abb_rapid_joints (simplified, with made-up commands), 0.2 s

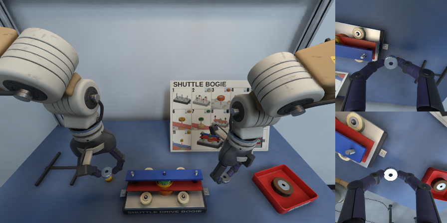R joints 130 17 -122 118 -56 23 -111, 339 -167 111, 0 0 -100, 48 -88 0, 23, tips 0 -21 146, 0 19 146. L joints 127 20 -109 117 -70 26 109, 337 165 143, 1 1 -100, -24 97 0, 23, tips 0 20 145, 0 -20 146. Torso joints 472. Base. Camera 112 -1 507, 81 -1 -59, -1 -100 0
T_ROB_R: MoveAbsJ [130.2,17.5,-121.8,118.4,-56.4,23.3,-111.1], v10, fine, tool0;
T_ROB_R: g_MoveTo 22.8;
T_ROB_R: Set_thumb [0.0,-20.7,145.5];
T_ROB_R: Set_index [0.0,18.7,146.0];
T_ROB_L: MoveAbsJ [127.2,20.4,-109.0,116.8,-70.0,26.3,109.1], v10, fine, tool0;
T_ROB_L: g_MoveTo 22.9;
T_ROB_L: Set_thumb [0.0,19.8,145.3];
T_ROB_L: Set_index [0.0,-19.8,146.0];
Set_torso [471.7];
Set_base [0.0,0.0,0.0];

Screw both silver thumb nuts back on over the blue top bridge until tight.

T_ROB_R: MoveAbsJ [133.7,15.9,-120.3,116.3,-56.6,28.4,-119.6], v150, fine, tool0;
T_ROB_R: g_MoveTo 7.8;
T_ROB_R: Set_thumb [0.0,-5.6,139.7];
T_ROB_R: Set_index [0.0,-3.2,137.2];
T_ROB_L: MoveAbsJ [131.6,16.2,-108.8,112.3,-69.2,32.3,119.3], v200, fine, tool0;
T_ROB_L: g_MoveTo 8.3;
T_ROB_L: Set_thumb [0.0,4.1,139.5];
T_ROB_L: Set_index [0.0,3.7,136.0];
Set_torso [470.7];
Set_base [0.2,0.0,0.0];
